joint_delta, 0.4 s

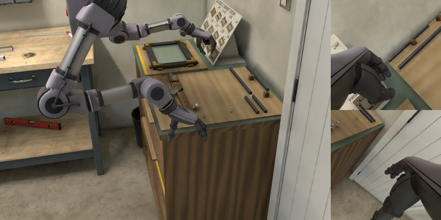R joints -42 14 136 0 -58 8, 257 -318 93, -1 -10 -99, 100 5 -2, 96, tips 15 -12 123, 26 105 124, 5 106 125, -16 106 122, -40 102 103. L joints 4 29 96 42 -48 -15, 545 401 107, 24 -7 -97, -94 24 -25, 24, tips 15 -26 124, 22 -65 126, 5 -66 126, -11 -40 66, -27 -38 59. Torso joints 598. Base. Camera 16 -1375 843, 14 85 -51, 98 -18 -4

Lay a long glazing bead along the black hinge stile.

R499503500502501502500 L615300427243394559495t500497500i500500500m500502500r500500499l500500500 B500500500
